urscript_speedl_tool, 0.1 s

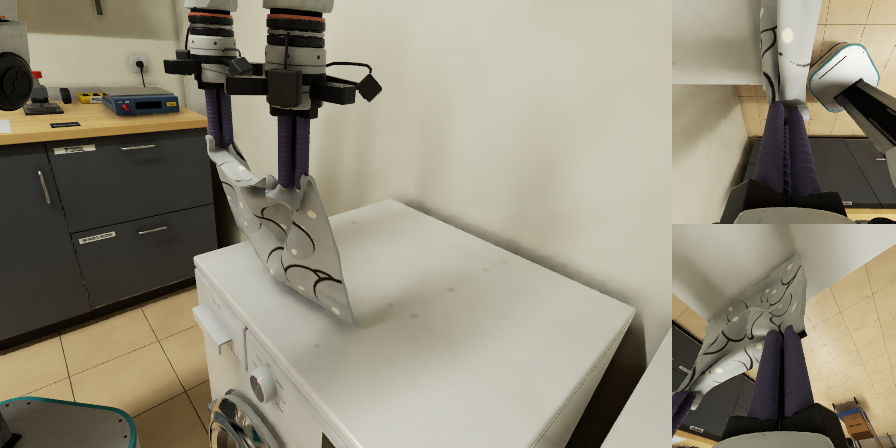R -44 164 457, 0 100 1, 78 0 -62, 9. L -185 161 627, 1 100 0, -61 0 -79, 9. Camera 406, 3 44 90, 100 -6 0

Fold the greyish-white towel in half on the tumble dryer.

speedl(in_tool([-0.047, -0.002, -0.082, 0.01, -0.01, -0.04]), a=5) # right
rq_move(245) # right
speedl(in_tool([-0.004, 0.049, -0.069, 0.00, 0.00, 0.00]), a=5) # left
rq_move(245) # left
